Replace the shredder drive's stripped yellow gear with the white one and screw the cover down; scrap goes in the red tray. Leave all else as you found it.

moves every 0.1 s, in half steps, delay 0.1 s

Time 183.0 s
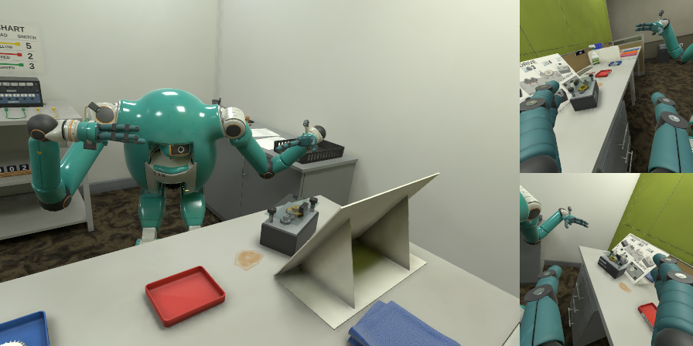C521 R417564466598507519520458412126t500425646i512574647m488574647e341626483 L541582539450507414418527550126t500575645i512426647m488426647e519630605

hold
R500496500e490492501 L500496500
R500484500e472474502 L500484500e502490492
R498468502e462456504 L500470500e503478488
R498456502498500500500e464444504 L500458500498500500500e505468488
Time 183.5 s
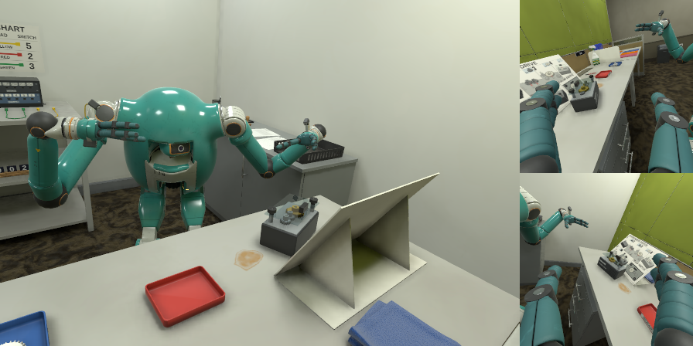C521 R418561466598507519520458412126t500425646i512574647m488574647e339623483 L541579539450507414418527550126t500575645i512426647m488426647e520629604

R500446500e470436500 L500448502e509462489
R500448500e476438499 L500448500e510460491
R500454500e482446505 L500456500e506462492
R500458500e486450507 L500458500e504462492
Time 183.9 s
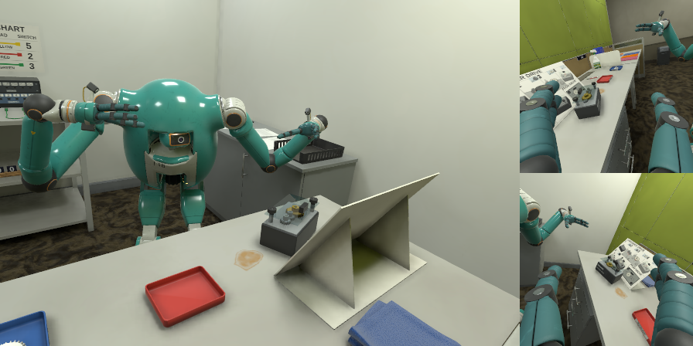C521 R417549466598508519520457412126t500425646i512574647m488574647e331607483 L541567539450506414418527550126t500575645i512426647m488426647e522619601

R500456500e486448507 L500458500e502462494
R500460500e489452511 L500460500e500462494
R500460500e491452513 L500460500e500462494
R500456500e489448513 L500458500e500460494
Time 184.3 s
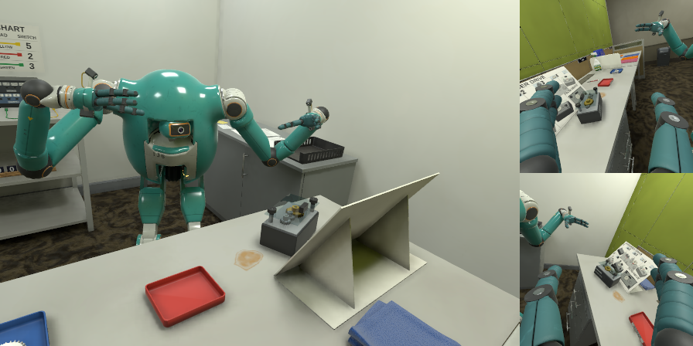C521 R417539467598507519520457412126t500425646i512574647m488574647e329596485 L541558539450506414418527550126t500575645i512426647m488426647e522611600

R500460500e487448515 L500460500e498460494
R500468500e489452521 L500466500e496460494
R500480498e489460527 L500478500e490466497
R500498496502500500500e491480521 L500494498502500500500e492480500
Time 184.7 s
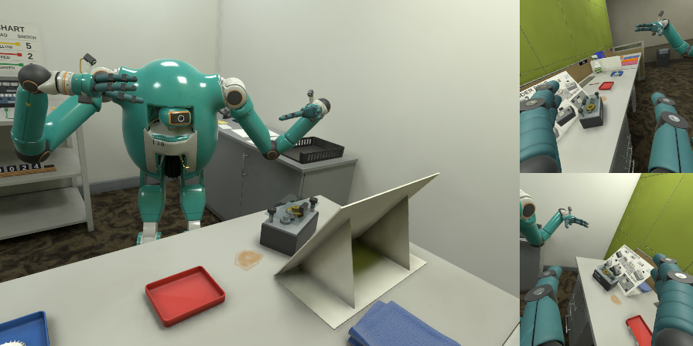C521 R417532466598507519520457412126t500425646i512574647m488574647e327585489 L541550539450506414418527550126t500575645i512426647m488426647e521602599

R500506496
hold
hold
hold
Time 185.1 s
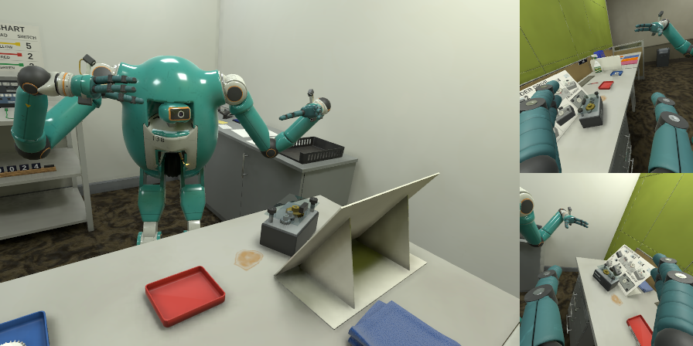C521 R417533466598507519520458412126t500425646i512574647m488574647e326585490 L541551539450507414418526550126t500575645i512426647m488426647e520602599

hold
R500498500
R502498496498504502500
R504500492494506502500
R505502486492508502500
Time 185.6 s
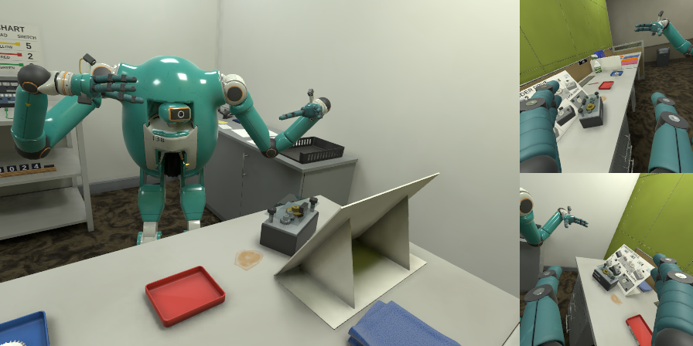C521 R418533465598508518519458412126t500425646i512574647m488574647e326584490 L541551539450507414418527550126t500575645i512426647m488426647e520602599

R507502480490512503500
R509500475486516503500e488488497
R508502470482518503500e486484497
R508500466478520505500e486482495
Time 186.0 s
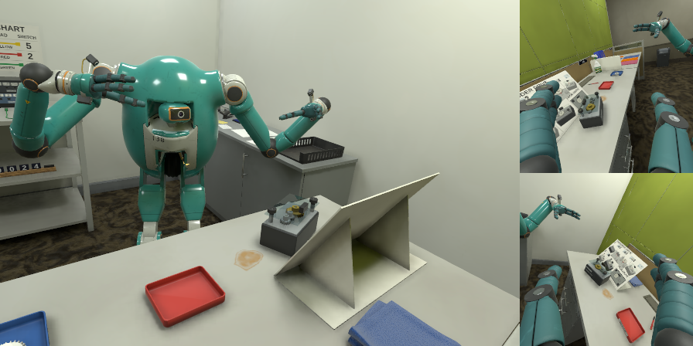C521 R419533461599511509513451414126t500425646i512574647m488574647e325583489 L541551539450507414418527550126t500575645i512426647m488426647e520602599

R508498462474522505500e486480495
R506496458472524506500e484480495
R502494454468526506500e484478495
R499488452462528506500e482476495
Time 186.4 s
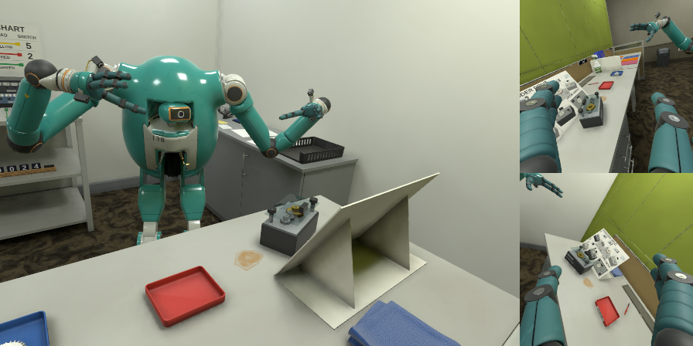C521 R421533452599514491502436423126t500425646i512574647m488574647e322579488 L541550539450507414418527550126t500575645i512426647m488426647e520602599

R498480454458528504500e482474495
R496472456454526504500e480472495
R494466458450526505500e482470495
R492456464446526505500e482470497
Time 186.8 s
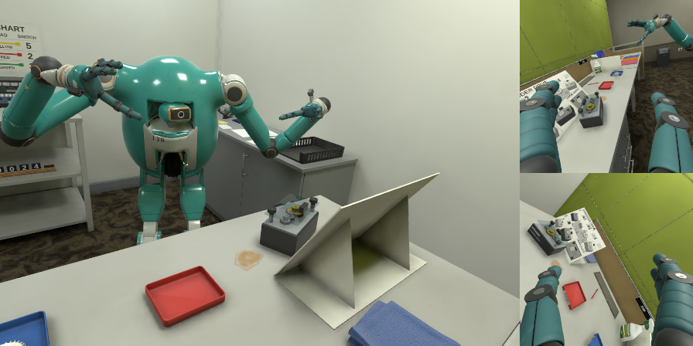C521 R420528440593510464490413451126t500425646i512574647m488574647e316572487 L541550539450507414418527550126t500575645i512426647m488426647e520602599

R491446472442524503500e482468497
R491438482440520503500e482468497
R494434494436518501500e484468497
R496426508434514500500e484468497
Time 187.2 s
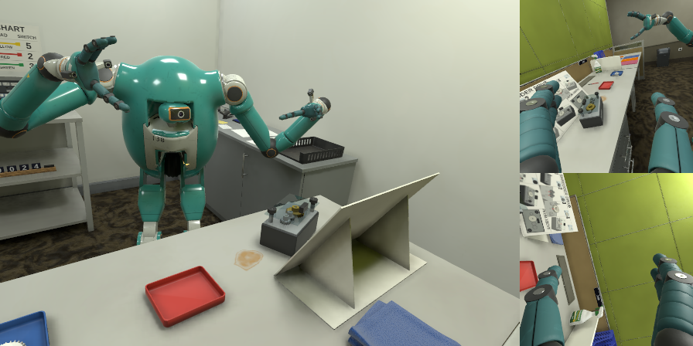C521 R418515435585492449488401495126t500425646i512574647m488574647e312564486 L541550539450507414418527550126t500575645i512426647m488426647e520602599

R499424522434510500500e488468497
R504424538432506502500e490468497
R509428554430500502500e490468497
R514440565432496504500e492472498
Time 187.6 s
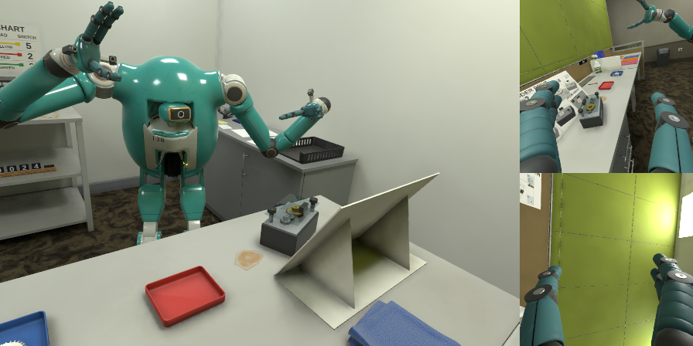C521 R419498441582466454489412545126t500425646i512574647m488574647e310557485 L541550539450507414418527550126t500575645i512426647m488426647e520602599

R518450577432492506500e492470498
R521464589430490510500e492468498
R525488591433488516500
R527504593433486520500
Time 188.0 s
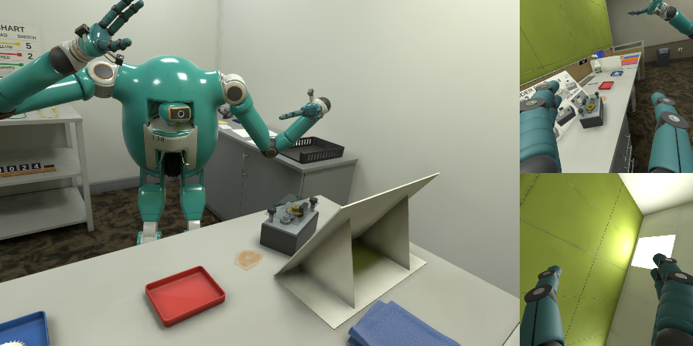C521 R422489457586454477489440579126t500425646i512574647m488574647e308552485 L541551539450507414418527550126t500575645i512426647m488426647e520602599

R527522589433486524500e492470500
R524544581435486530500e494472500
R524562567440488535500e490468503
R519574553442490537500e492470502
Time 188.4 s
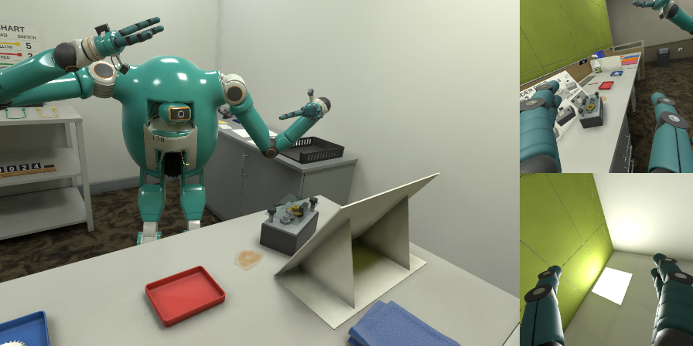C521 R428494477594466507487483598126t500425646i512574647m488574647e307546485 L541550539450507414418527550126t500575645i512426647m488426647e520602599

R512582537442494541500e492470504
R505590520446498543500e492472504
R498592504448500545500e492470504
R489592489450504545500e492472506
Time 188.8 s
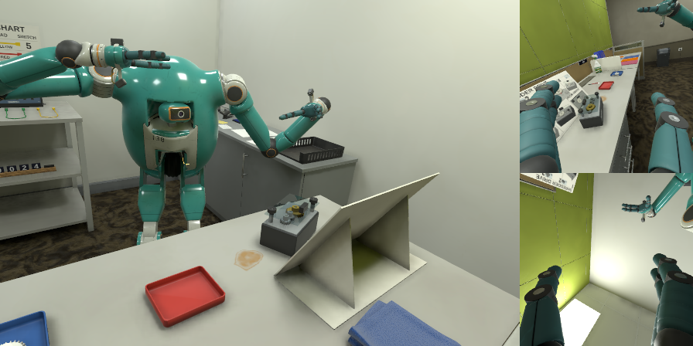C521 R431513486598501519481521596126t500425646i512574647m488574647e305539486 L541550539450507414418527550126t500575645i512426647m488426647e520602599

R483584473452508545500e492472506
R476578461456512544500e496474504
R469570452458514542500e492476506
R463560446462516538500e492478508
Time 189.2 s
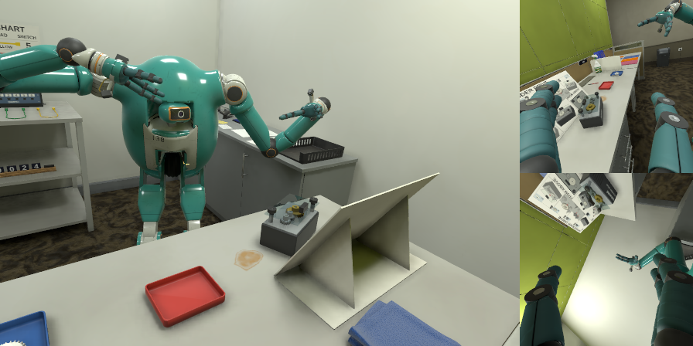C521 R427535479591541504474549583126t500425646i512574647m488574647e303533488 L541551539450507414418527550126t500575645i512426647m488426647e520602599

R459548442464518536500e492478508
R457538440466520534500e496480506
R455526440468520532500e494482506
R455518442471520528500
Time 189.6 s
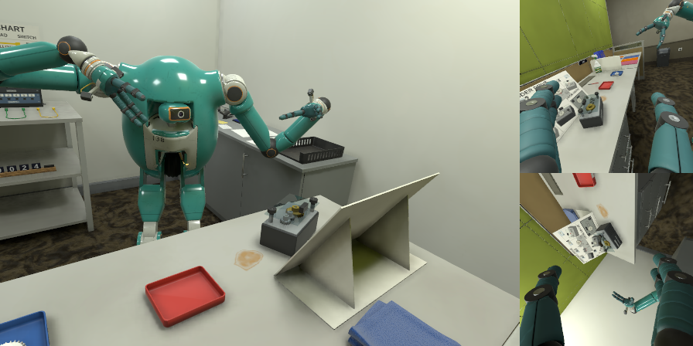C521 R419545467578559482471562573126t500425646i512574647m488574647e302530489 L541550539450507414418527550126t500575645i512426647m488426647e520602599

R457512444473520523500
R457506450475520521500
R462500456477518519500
R466496462481516515500
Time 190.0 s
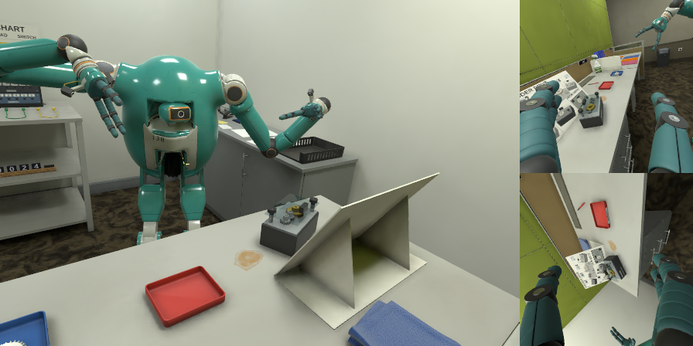C521 R409548454562566458468570564126t500425646i512574647m488574647e301527491 L541550539450507414418527550126t500575645i512426647m488426647e520602599

R468494468485514513500
R473494473487512511500
R479494481488510507500
R485496487492508504500
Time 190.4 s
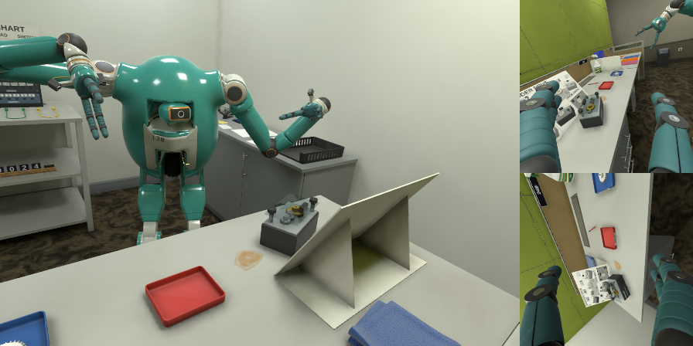C521 R402547447551566444468575558126t500425646i512574647m488574647e300525491 L541550539450507414418527550126t500575645i512426647m488426647e520602599

R492498492496504504500
R498498496
hold
R500500500
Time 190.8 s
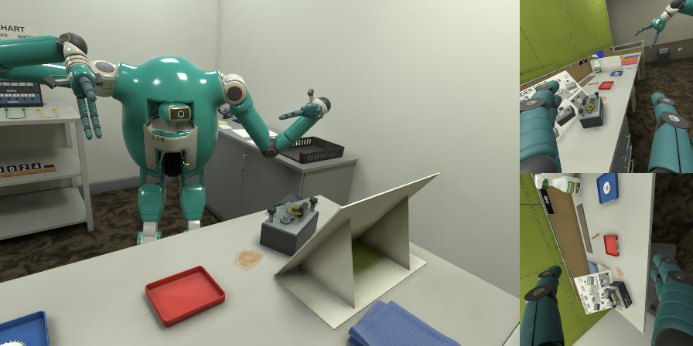C521 R400546444547565440468576556126t500425646i512574647m488574647e300524492 L541550539450507414418527550126t500575645i512426647m488426647e520602599

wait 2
B502500504
B507500514
B514499528
R502502496500500500500 B520499540
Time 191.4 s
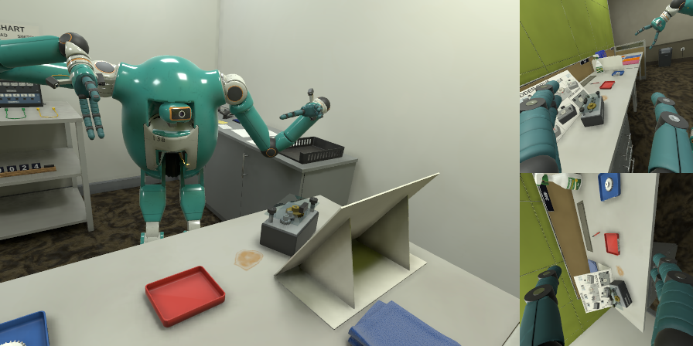C521 R403546443549564441466576555126t500425646i512574647m488574647e302524489 L542550541452507412416527548126t500575645i512426647m488426647e520602599

B525499551
B530500560
B533500568
B535500572
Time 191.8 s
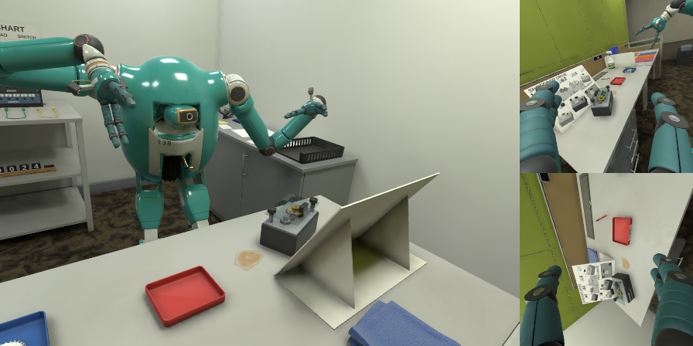C521 R428546431558564450458576549126t500425646i512574647m488574647e318524463 L549550551467507406410527534126t500575645i512426647m488426647e518602605

B537500575
B536500574
B535500573
B533499569
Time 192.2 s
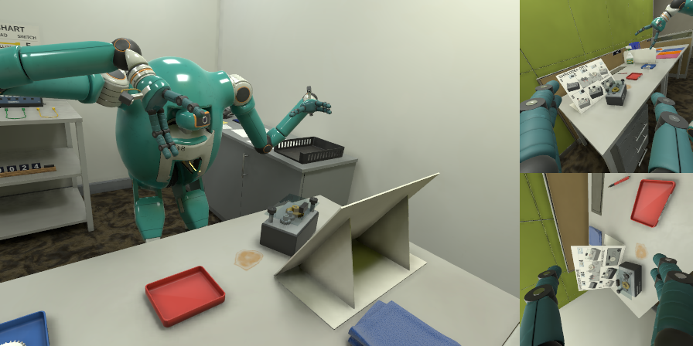C521 R469546422568565466447576537126t500425646i512574647m488574647e359524422 L556550569492507401404527510126t500575645i512426647m488426647e511602614

B530499561
B526499552
B521500543
B514500530
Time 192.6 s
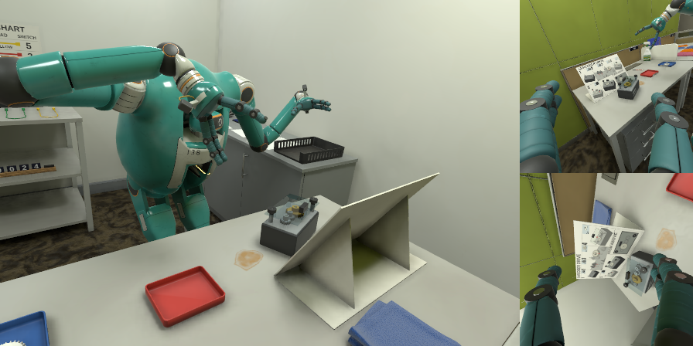C521 R494546422573565477442576528126t500425646i512574647m488574647e382524407 L558550579507507400404527495126t500575645i512426647m488426647e507602617

B508500517
hold
hold
hold
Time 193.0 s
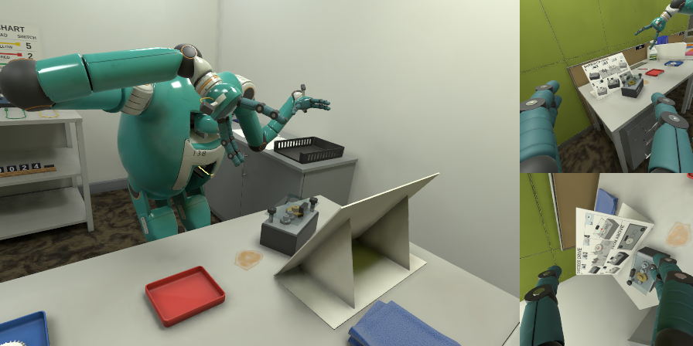C521 R501546423574565480440576526126t500425646i512574647m488574647e393524401 L558550583511507401404527491126t500575645i512426647m488426647e505602619

hold
hold
R506512508512510505500t500502500i500498500m500498500 L499504478508500496500t500497500i500503500m500503500e491496511
R511524517527522509500t500511500i500489500m500489500 L495510452519502489500t500489500i500511500m500511500e487492519
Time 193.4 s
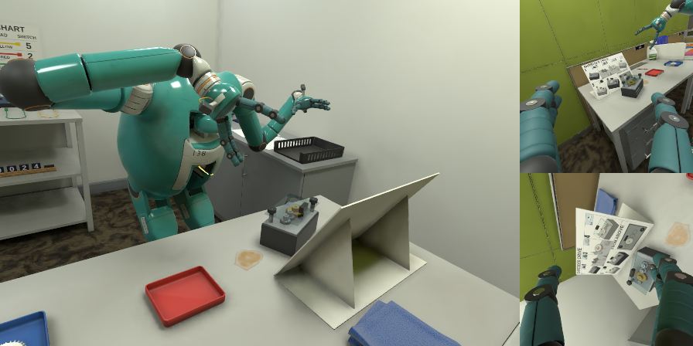C521 R501546423573565480440576527126t500425646i512574647m488574647e393524401 L558551583511507401404527491126t500575645i512426647m488426647e505602619

R517536525539534514500t500512500i500488500m500488500 L494518426529504482500t500488500i500512500m500512500e501492512
R522544529547544519500t500510499i500489499m500489499 L495522408535506480500t500490500i500511500m500511500e518492501
R526550533549552521500t500507499i500490499m500490499 L494522398539508478500t500493500i500511500m500511500
R526550535547556521500t500506500i500489500m500489500 L492522396541508478500t500494500i500511500m500511500
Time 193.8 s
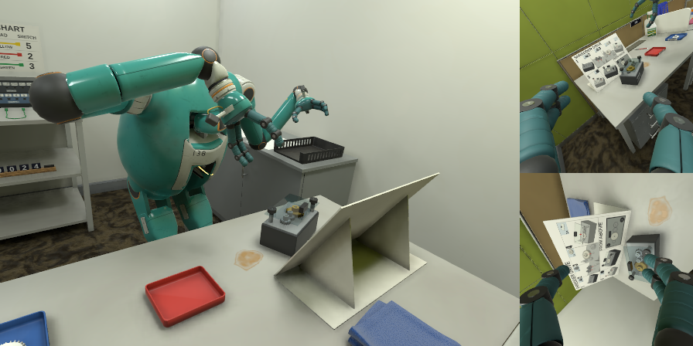C521 R505555429559579484445554564105t500438645i512560647m488560647e407529399 L556555565510528405409540503105t500562646i512440647m488440647e506600621

R524550535543558524500t500506500i500488500m500488500 L492524398541510478500t500494500i500511500m500511500
R524548535539558524500t500506500i500487500m500487500 L492522398539512478500t500494500i500511500m500511500
R524550535535562524500t500508500i500488500m500488500 L492522394539516480500t500493500i500511500m500511500
R524550533531564526500t500508500i500488500m500488500 L492522392539518482500t500492500i500511500m500511500
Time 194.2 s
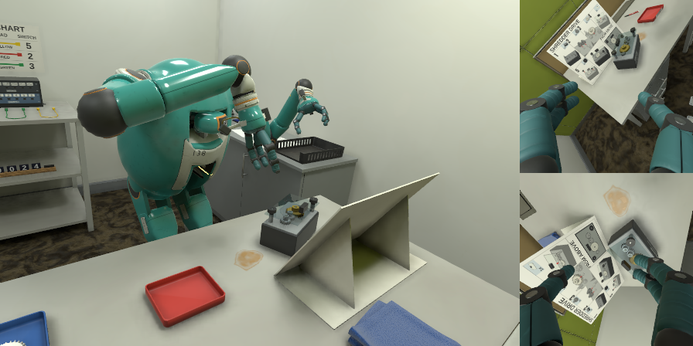C521 R509566436538592490474521594083t500445645i512545646m488545646e427534401 L554561543509554417418551524084t500555646i512453647m488453647e518594620

R524548531528564529500t500509500i500488500m500488500 L492524394539518484500t500491500i500512500m500512500
R521546527524564529500t500509500i500488500m500488500e566508527 L492524394539518484500t500491500i500512500m500512500e609418450
R519548525517562527500t500509500i500488500m500488500e553492525 L492522398537520486500t500491500i500512500m500512500e606416428
R517548523513558525500t500509500i500495500m500495500e547496523 L493520400535520488500t500491500i500505500m500505500e595418411
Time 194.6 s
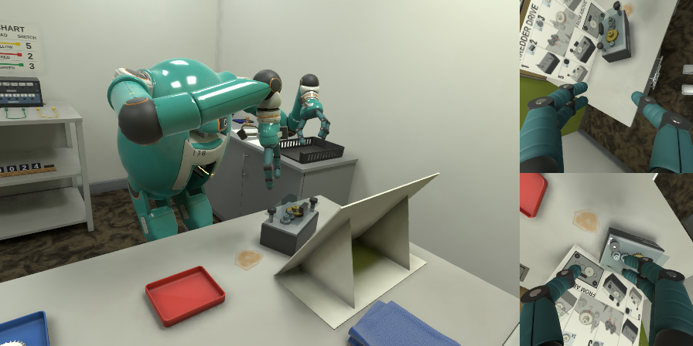C521 R514578443510599497526500597055t500457646i512530647m488530647e446537408 L552567518506578438431549554057t500543646i512469647m488469647e546573609

R511544515509542518500t500512500i500495500m500495500 L493520402535522488500t500489500i500506500m500506500e582430389
R504540508505524510500t500512500 L493522400535524488500t500488500e567446364
R502528502500510504500t500502500i500498500m500498500 L490522396536526492500t500498499i500503499m500503499e550454353
R500516500500504502500t500508498i500492498m500492498 L488524392538526494500t500490497i500509498m500509498e538440356
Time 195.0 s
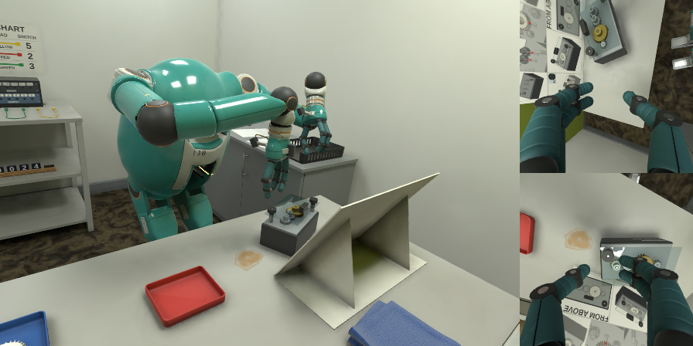C521 R516586446500600500546500589039t500469646i512525647m488525647e450539410 L551572500504590457444538574040t500531646i512474647m488474647e559563590

Rt500505500i500499500m500499500 L488524392538528494500t500495500i500501500m500501500e525426360
Rt500509498i500495499m500495499 L488526394538528496500t500491498i500505499m500505499e507422363
Rt500501501i500503501m500503501 L491528402536528498500t500499501i500497501m500497501e491430370
Ri500503501m500503501 L493530414532526500500e480442383
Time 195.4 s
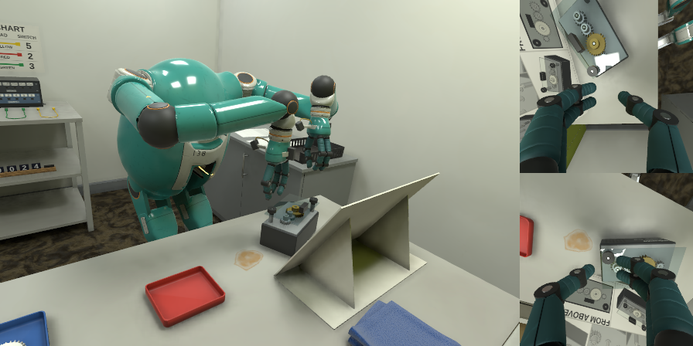C521 R516587446500600500546500589029t500476644i512521646m488521646e451540411 L549578478502599484462515591029t500524644i512478646m488478646e564549559

L495536442524520501500t500502501e482462419
L496536472512510501500e490476462
Ri500501500m500501500 L500526492e498490492
L500514498500502500500
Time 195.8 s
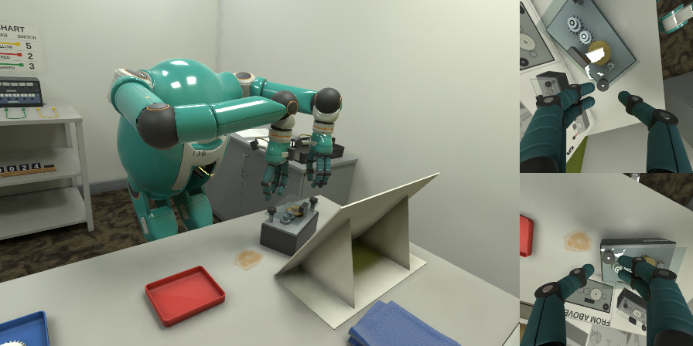C521 R516587446500600500546500589034t500474646i512524647m488524647e451541411 L548586468500600500473500596033t500526645i512476647m488476647e561540541

hold
hold
hold
hold
R502508502500506500500 L504508500500506500500
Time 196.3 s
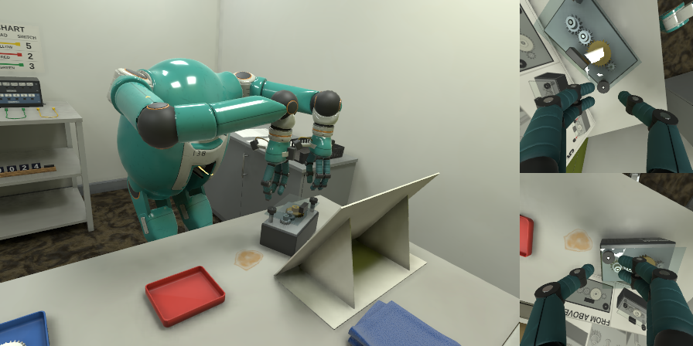C521 R516587446500600500546500589034t500474646i512525647m488525647e451540411 L548587468500600500474500596033t500526645i512476647m488476647e560539540

R502516502500512500500 L506516498500514500500
R502524502500520498500 L508524498500522500500
R502530504500524498500 L508530498498528500500
R500534504500520500500 L504536498498524500500
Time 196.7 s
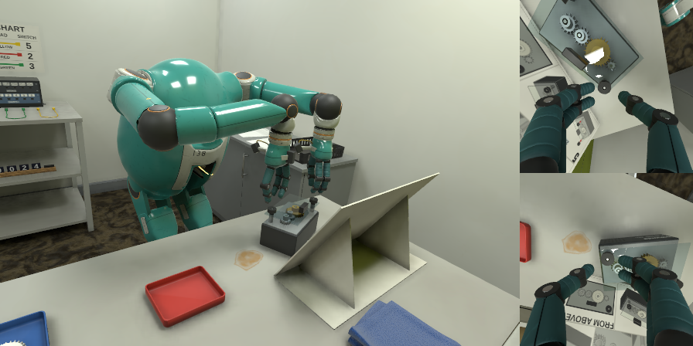C521 R516591446500600500556500583034t500474646i512525647m488525647e451543411 L550591467500600500486500599033t500526645i512476647m488476647e560542541

R502534500498514500500 L502536500500518500500
R500532500 L502532498
R500524500 L500526500
R500512500 L498516500
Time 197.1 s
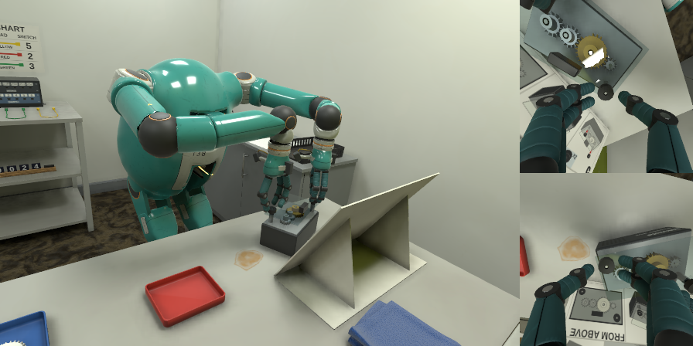C521 R516598447500600499563500578034t500474646i512525647m488525647e451547411 L550598467500600500497500600033t500526645i512476647m488476647e560545541

R500504500
hold
hold
Rt500509500i500491500m500491500 Lt500492500i500509500m500509500
Rt500513500i500488500m500488500 Lt500488500i500512500m500512500
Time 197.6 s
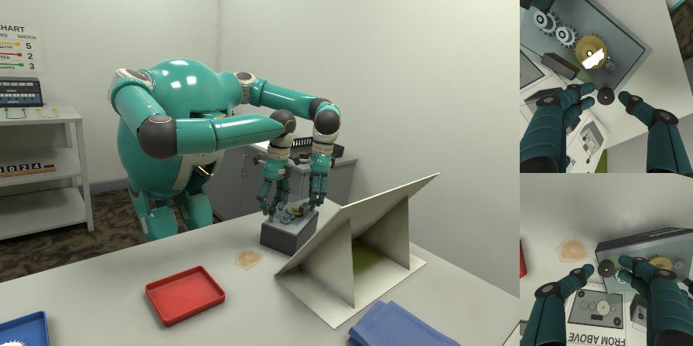C521 R516599447500600499563500578034t500474646i512525647m488525647e451547411 L550600467500600500497500600033t500526645i512476647m488476647e560545541

Rt500505500i500497500m500497500 Lt500489500
Rt500504498i500497499m500497499 Lt500497499i500503499m500503499
Rt500509495i500495497m500494497 Lt500492496i500504497m500506497
Rt500515494i500490496m500489496 Lt500487494i500508496m500510495
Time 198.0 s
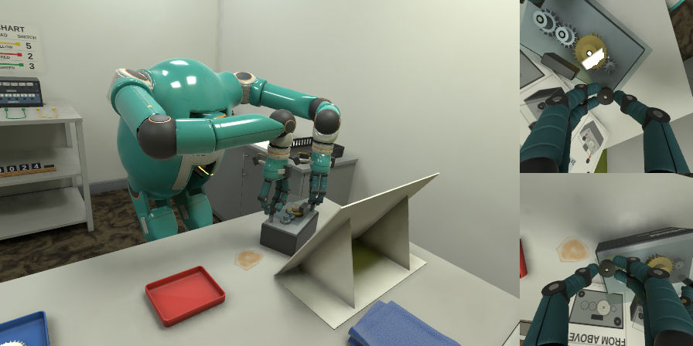C521 R516599446500600499563500578021t500481646i512518647m488518647e451547411 L550599467500600500497500600017t500519646i512485647m488483648e560545541

R500500500502474500500 L500500500500474500500t500486494
R502498500502428500500t500514495i500492498m500489497 L500498498500428500500t500490496i500506498m500508497
R502498500500396502500 L498498498502396500500
R504498500500384502500m500489496 L498498498502386500500t500489496m500509497
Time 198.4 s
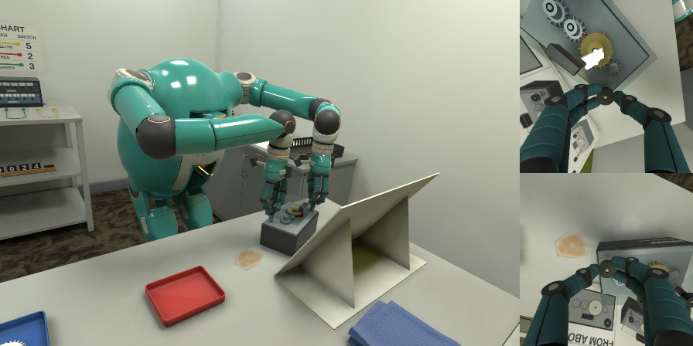C521 R516599446500600500542500591016t500482645i512514645m488517646e450547411 L550600467500600500472500596016t500518645i512486646m488484646e560546541

R504500500502382502500 L498498498500382500500t500488496i500507498m500510497
R502500502502382500500 L498498498500382500500t500486494i500508497m500511496
R502498502500382500500 L500498498502382500500i500509497m500512495
R502500504500384500500 L500498498502384500500
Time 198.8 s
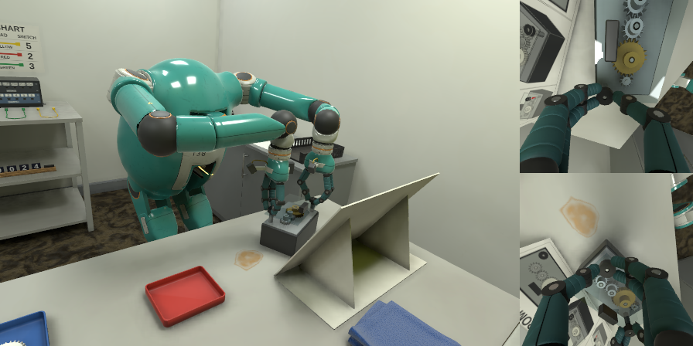C521 R516599446500600500458499591016t500482645i512514646m488516646e451545411 L550600467500600500409500541015t500517645i512485646m488483647e560547541

R502500504502382502500 L500498498502384500500e496516496
R502498504502382502500 L500498498502384500500
R502500506500382500500 L500498498502382500500
R500500506500384500500 L500498498500384500500
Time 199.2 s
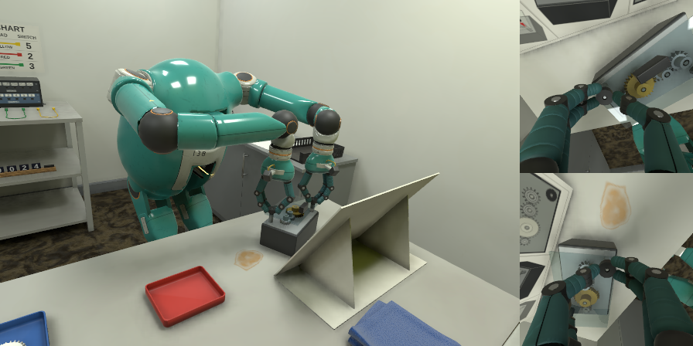C521 R517599446499600500403499525016t500483645i512514646m488517646e451543411 L550600466500600500410500456015t500516645i512485646m488483646e559550540

R500500506500384500500 L498498500500384500500
R498500506502382500500 L498498500502384500500
R498500506502382502500 L498498498502384500500
R496500504500382502500i500491496 L498498498502382500500e500496498
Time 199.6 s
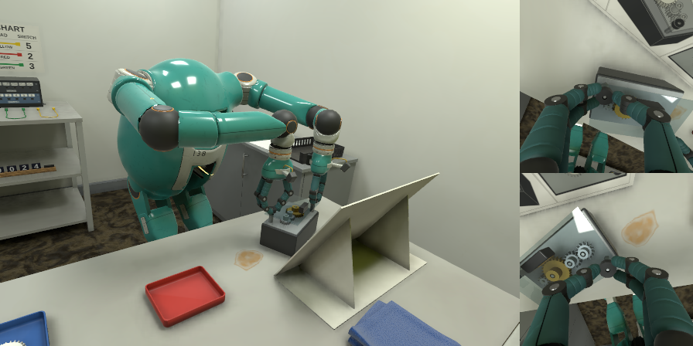C521 R517599446500600499418500443016t500483645i512515646m488517646e451542411 L550600466500600500476500403015t500516645i512485646m488483646e558552540

R496500504500382502500 L498498500502382500500
R496500504502384502500 L498498500502386500500
R496500502502384502500 L498498498502384500500e498500500
R496500502502384500500 L498498498502384500500e502490500
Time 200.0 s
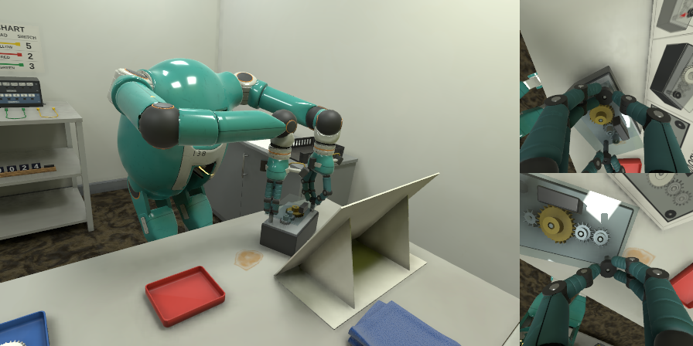C521 R517599447500600499503499400016t500484645i512515646m488518646e451540411 L551600467500600501567500426015t500516644i512485646m488483646e558553540

R496500500502382500500 L498498498500382498500
R496500500500382502500 L498498498500384498500
R496500500500382502500 L498498498500384500500e500502500
R498500498500384502500 L498498498502384500500e502492500
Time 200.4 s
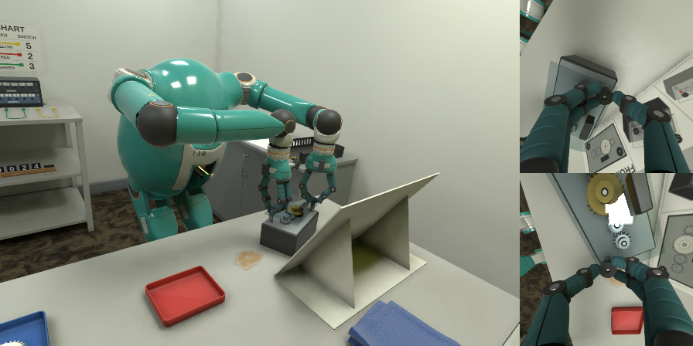C521 R516599447501600500572499430016t500484645i512515646m488518646e451539411 L551599467500600500600500494015t500516644i512485646m488484646e558553540

R498500498502384500500 L498498498502384500500
R498500498502384500500 L498498498500384500500
R500500498500408502500 L498498498500408500500
R500500498500456502500 L500498496500456500500
